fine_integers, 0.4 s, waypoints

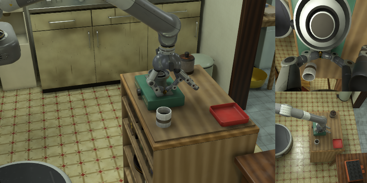R 680 -281 78, 0 0 -100, 99 -17 0, 7, tips 0 -18 159, 30 124 157, 0 12 161, -30 125 157. Camera 64 -1343 803, 36 78 -51, 91 -42 0
68042,-28058,7792,-24000,-20202,20,716,0,-1804,15885,3034,12422,15748,0,1242,16117,-3034,12466,15707

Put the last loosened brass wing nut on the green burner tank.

68073,-28068,8491,-24096,-20096,16,0,0,-1504,15585,3034,11486,16582,0,742,15717,-3034,11524,16547
